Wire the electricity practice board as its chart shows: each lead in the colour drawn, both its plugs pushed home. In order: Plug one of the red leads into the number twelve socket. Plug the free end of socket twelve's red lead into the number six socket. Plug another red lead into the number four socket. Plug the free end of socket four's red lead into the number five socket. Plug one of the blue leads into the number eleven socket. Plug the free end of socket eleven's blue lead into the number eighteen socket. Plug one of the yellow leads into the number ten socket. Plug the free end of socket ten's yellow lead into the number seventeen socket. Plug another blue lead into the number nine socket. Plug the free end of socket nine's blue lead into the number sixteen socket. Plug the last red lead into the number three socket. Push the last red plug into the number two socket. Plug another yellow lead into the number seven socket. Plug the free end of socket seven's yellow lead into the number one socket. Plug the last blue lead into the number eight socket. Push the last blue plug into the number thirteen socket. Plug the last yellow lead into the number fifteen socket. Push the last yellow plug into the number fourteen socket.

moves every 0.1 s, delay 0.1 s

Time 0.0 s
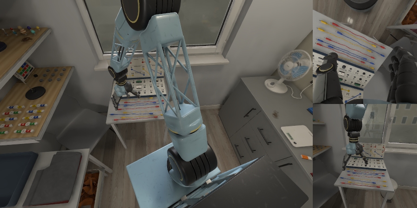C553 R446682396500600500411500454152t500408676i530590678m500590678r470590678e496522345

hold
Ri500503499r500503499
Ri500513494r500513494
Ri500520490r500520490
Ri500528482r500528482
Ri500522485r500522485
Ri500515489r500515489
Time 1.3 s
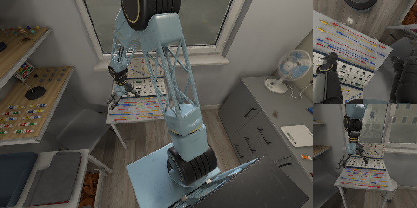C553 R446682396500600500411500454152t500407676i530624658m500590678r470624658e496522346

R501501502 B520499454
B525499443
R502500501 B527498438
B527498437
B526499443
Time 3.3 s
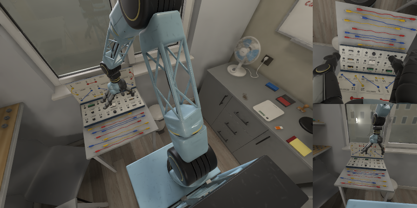C553 R436672393499600500414499449141t500416676i530624658m500581679r470624658e496519340

R456460486499493501500t500507500m500490500
R458459485499492501500t500506500m500490500
R459459486499492501500t500506500m500489500
R460459487499493501500t500507500m500488500
R460461488499494501500t500508500m500488500
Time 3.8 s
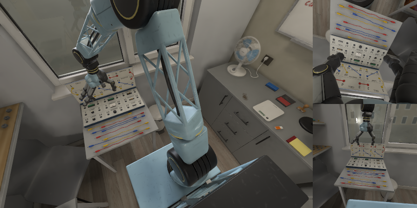C553 R413650385498600498422497438114t500427676i530624658m500564678r470624658e494516333

R462465488498494501500t500508499m500488500
R471474491499495501500t500509500m500488499
R481484494499496501500t500509500m500488494
R492492497t500509500m500488489
Rt500510500m500489485
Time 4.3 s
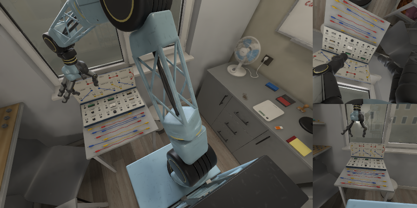C553 R396633379497600496429495430085t500438676i530624658m500546676r470624658e490516331

R500500501t500510500m500490488
Rt500509498m500490492
Rt500510493m500490497
Rt500511488m500491499
Rt500511485m500495500
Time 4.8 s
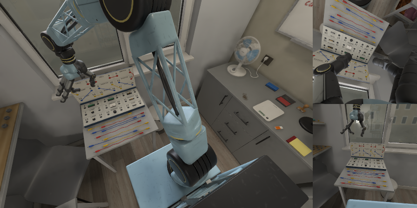C553 R395633379496600496429495430054t500452674i530624658m500529660r470624658e490516331

Rt500511487m500495500
Rt500510492m500495500
Rt500508497
Rt500506500
R501500501t500505501
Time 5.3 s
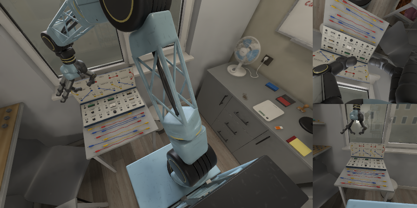C553 R396633379496600496429495430029t500468657i530624658m500521660r470624658e490516331

Rt500506501
Rt500505500
Rt500505500
Rt500501499m500498499
R500500500t500501500m500500499
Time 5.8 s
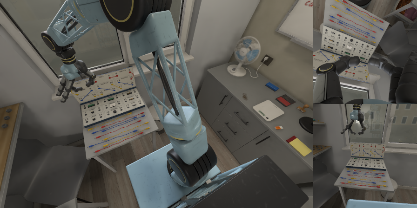C553 R396633380496600496429495430021t500475658i530624658m500520660r470624658e490516331

R500503500m500499500e499503498
R500508500t500502499i500499500m500497499r500499500e499508498
R500512500t500502500i500501499m500501501r500501499e500513499
R500515500i500502498r500502498e500516499
R500519500e500519500
